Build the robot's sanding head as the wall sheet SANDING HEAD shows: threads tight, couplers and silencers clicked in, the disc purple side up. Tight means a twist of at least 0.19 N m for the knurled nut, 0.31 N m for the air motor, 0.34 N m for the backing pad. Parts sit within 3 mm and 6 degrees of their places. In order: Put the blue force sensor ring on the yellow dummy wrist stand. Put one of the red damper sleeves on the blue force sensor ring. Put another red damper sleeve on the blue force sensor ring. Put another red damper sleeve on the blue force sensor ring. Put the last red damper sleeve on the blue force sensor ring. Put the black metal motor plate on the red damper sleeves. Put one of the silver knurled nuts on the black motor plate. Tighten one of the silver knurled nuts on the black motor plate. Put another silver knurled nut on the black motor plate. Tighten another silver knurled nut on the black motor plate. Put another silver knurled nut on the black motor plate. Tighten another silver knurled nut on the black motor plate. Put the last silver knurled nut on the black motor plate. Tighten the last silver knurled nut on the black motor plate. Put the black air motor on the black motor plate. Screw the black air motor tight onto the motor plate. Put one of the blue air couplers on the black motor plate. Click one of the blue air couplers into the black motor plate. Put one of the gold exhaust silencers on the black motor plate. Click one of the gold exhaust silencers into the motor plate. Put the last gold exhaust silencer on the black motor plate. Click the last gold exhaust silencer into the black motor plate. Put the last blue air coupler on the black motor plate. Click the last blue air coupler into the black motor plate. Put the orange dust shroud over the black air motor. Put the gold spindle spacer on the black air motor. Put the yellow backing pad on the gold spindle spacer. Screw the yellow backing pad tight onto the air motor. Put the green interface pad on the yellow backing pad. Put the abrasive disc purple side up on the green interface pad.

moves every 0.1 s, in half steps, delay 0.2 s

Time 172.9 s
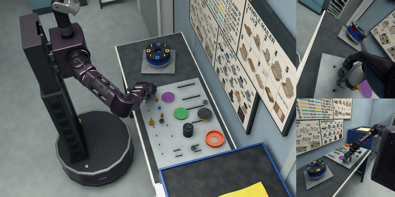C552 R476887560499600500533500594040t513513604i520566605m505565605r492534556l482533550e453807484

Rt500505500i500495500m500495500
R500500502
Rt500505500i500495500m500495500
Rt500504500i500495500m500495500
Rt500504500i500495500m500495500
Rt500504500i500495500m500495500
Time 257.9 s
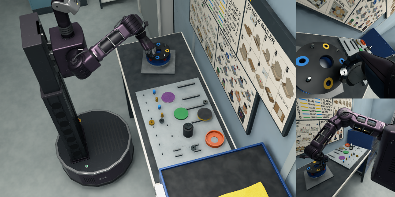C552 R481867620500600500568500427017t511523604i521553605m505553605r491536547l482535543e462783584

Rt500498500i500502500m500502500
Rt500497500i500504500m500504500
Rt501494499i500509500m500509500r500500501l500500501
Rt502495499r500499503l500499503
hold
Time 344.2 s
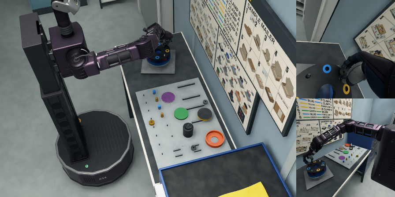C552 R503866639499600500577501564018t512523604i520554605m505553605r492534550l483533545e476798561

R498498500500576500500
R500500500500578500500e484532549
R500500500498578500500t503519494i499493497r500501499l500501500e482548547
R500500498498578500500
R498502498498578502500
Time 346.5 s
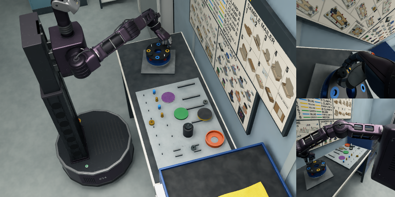C552 R503867638499600500581501442035t513515604i520562605m505563605r492535552l482533547e459798593

R498500502500436500500l500500501e547492436
R498500502502420500500r500500502l500500501e557504418
R498498502502412500500l500500502e556518408
R498498502502412500500e545518411
R498498502500412500500r500499501e534510423
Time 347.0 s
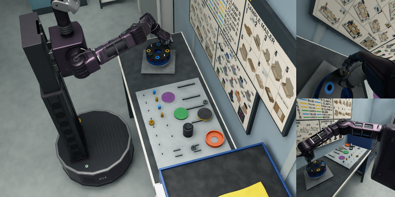C552 R503867638499600500599501486034t513516604i520562605m505563605r492535554l482533549e467797581

R498498502500410500500
R498500502500410500500
R498502502502412500500
R498500500502412502500
R498500500502418502500
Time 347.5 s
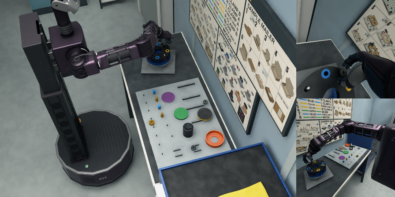C552 R503866639500600499575501566034t513516604i520562605m505563605r492534556l482533550e476799561

R498500502502434500500
R498500502502450500500
R498500500500472500500
hold
hold
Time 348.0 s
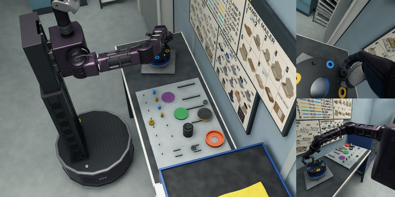C552 R503866639499600500532500595034t513516604i520562605m505563605r492534556l482533550e477804556

Rm500499500
Rt500504500i500496500m500495500
hold
Rt500504500i500496500m500495500
Rt500504500i500496500m500495500
Ri500496500m500495500
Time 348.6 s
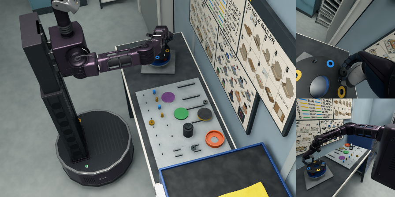C552 R503866639499600500532500595026t513519604i520558605m505558605r492534556l482533550e477804556

Rt500503500i500496500m500495500
Rt500499500i500498500m500500499
Rt500506499i499498500m500497499r500500499
Rt501513496i499495498m500494497r500500497l501500498
Rt501518495i498492498m500491497
R498498502500510500500t502516495r500500497l501500498
R498498502500524500500t502516495i499491497m499491496l501500498
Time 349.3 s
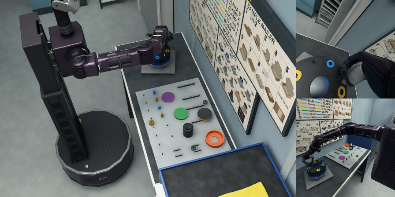C552 R503867639499600500532500595019t513523604i520555605m505554605r492534553l482533549e477804556

R498498502500544500500r500500498
R498498500498562500500r500500498l500500498
R498498500500572500500
R500498500500576498500m500492497r500500498l500500498
R500498500500578498500
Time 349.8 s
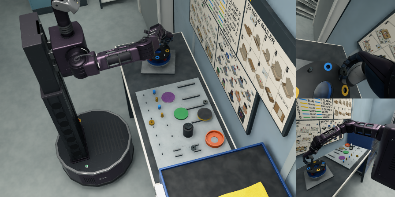C552 R503867639499600499567501575018t512523604i520554605m505553605r492534550l483533546e476798559

R500498500500578500500
R500498500500576500500t502517495i498492498r500501498l500501499
R500498500500576500500e484528547
R500498500500576500500e484546545
R500500498500578500500
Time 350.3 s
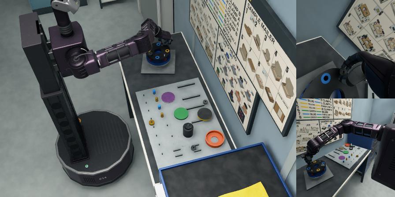C552 R503866639499600500598500517018t513522604i520553605m505552605r492534548l482534544e473800570

R498500498498578500500
R498500498498578500500
R500498498500568500500
R500498498500552500500
R500498498500532498500
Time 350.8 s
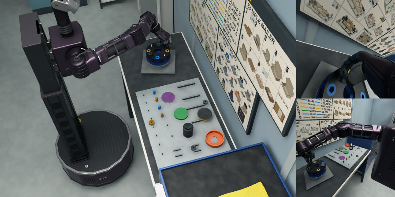C552 R503867638499600500588501453018t513522604i520553605m505552604r492534548l482534544e463800588

Ri499494498m500494498r500501499l500501499
R500498498500504500500
hold
hold
Rt502513497i499495499m500496499r500501500
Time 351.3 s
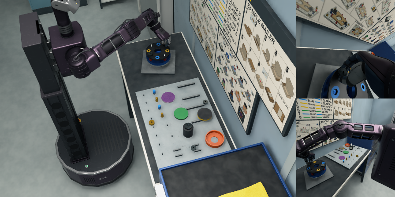C552 R502866638500600501580501440018t512522604i520553605m505552605r492535547l482535543e459799593

Rt501504499i500499499m500499499r500501500
Rt500499500i500501500m500501500r500499500
Rt500497500i500504500m500503500r500499500
Rt500496500i500506500m500507500
Rt500495500i500507500m500509500r500499502l500498502
Rt501496500r500499505l500499504
Rt501499500l500499503
R498500500500496500500i500501500l500500502
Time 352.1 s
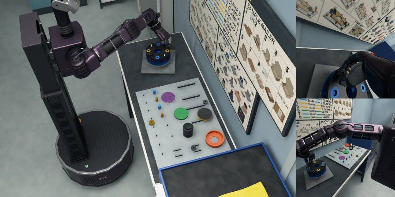C552 R503866638500600501580500440032t512515605i520560605m505560605r492534548l482533544e459799593

R498500500500480500500t500501500r499501503l500500503
R498500500500460500500t500501500r500500504l501500504e527480464
R498498500500438500500r500500502l500500501e545488438
R498498502500422500500r500500501l500500501e555504418
R498498502500414500500r500500501e556520410
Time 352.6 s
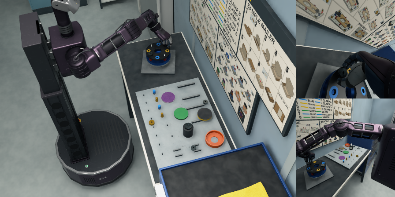C552 R503867638500600500590500457034t513516604i520562605m505562605r492534555l482533549e464797586

R498498502502412500500e547520412
R500498502502410500500e537508419
R498498502500410500500e526500430
R498498502500412500500e521502440
R498502500500412502500e516504449
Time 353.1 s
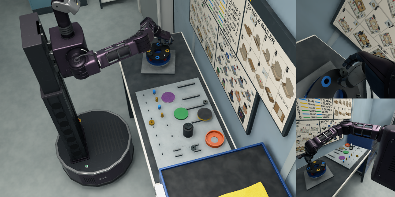C552 R503866639500600500595500531034t513516604i520562605m505562605r492534556l482533550e474799566

R498500500502412502500
R498502500502416500500
R498500502502432500500
R500498502502450500500
R498500502500472500500
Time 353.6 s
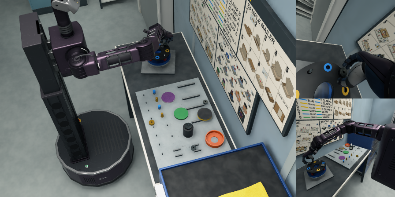C552 R503866639500600499548501588034t513516604i520562605m505562605r492534556l482533550e477801556

R498500500500488500500
hold
hold
hold
Rt500505500i500496500m500495500
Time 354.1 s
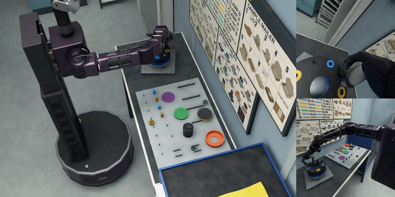C552 R503866639500600500532500595034t513516604i520562605m505562605r492534556l482533550e477804556

hold
Rt500505500i500496500m500495500
R498498502t500504500i500496500m500495500
Rt500504500m500495500
Rt500499500i500496500m500495500
Ri500496500m501500500
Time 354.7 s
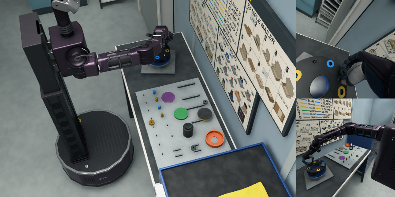C552 R503866639500600500532500595023t513521605i520557605m505556605r492534556l482533550e477804556

Rt500503499i500501500m500499499
R498500500t501511497i500499499m500496498r500500499
Rt501516496i499495498m499493497r500500497l500500498
R498498500500508500500t501516496i499493498m500492497l501500498
R498498502500522500500m500492497r500500498
R498498502500542500500i499493498m500491497r500500498l501501498
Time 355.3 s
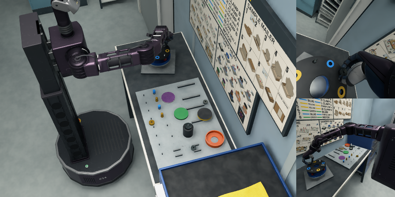C552 R503866639499600500533500594019t513523604i520555605m505554605r492534553l482533548e477804556

R498498500498560500500t502516495r500500498l500500498
R498498500500572500500r500500498l500500498
R500498502500576500500t502517495i499492498m499491496r500500498l500500498
R500498502500578498500r500500498
R500498500500578498500r500500498l500500498
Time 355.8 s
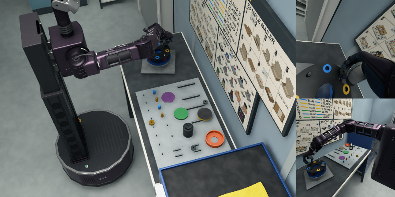C552 R503866639499600500575501566018t512523604i520554605m505553605r492534550l482533545e476798561

R500498500500576500500
R500498500500576500500e484526547
R500498500500578500500i499494498m500493497r499501499l500501499e484546545
R500500498500578500500
R498500498498578500500
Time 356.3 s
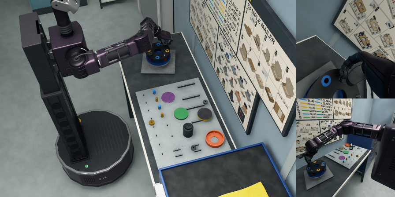C552 R503866639500600500599500512018t512522604i520554605m505552605r492534548l482534543e473799570

R498502498498576500500
R500500498500570500500t503519494r500501499l500501500
R500498498500554500500
R500498498500534500500
R500498498500516500500
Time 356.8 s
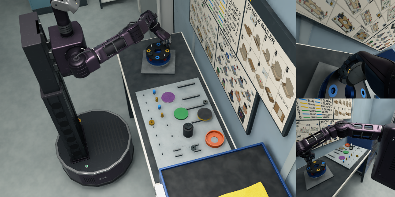C552 R502866638500600500585500447018t512522604i520553605m505552604r491535547l482535543e461799590

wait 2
Rt502514496i499495499m500495498
Rt501505499i500498500m500498500
Rt500499500i500501500m500501500
Rt500497500i500503500m500503500
R500500500t500496500i500506500m500505500
Rt500495499i500507500m500509500r500500503l501498502
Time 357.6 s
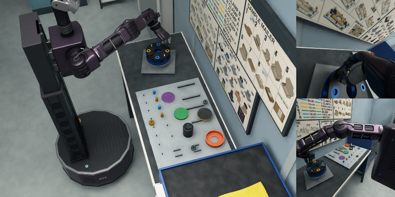C552 R503866638500600500580500441021t512520605i520554605m505553605r491535547l482535543e459799593

Rr500499503l500499502
Rt501499500i500503500r500500504l500498504
R496500500500498500500r500500503l500499503
R496500500500482500500r500500503
R498498500500464500500t500501500l500500501e525480466
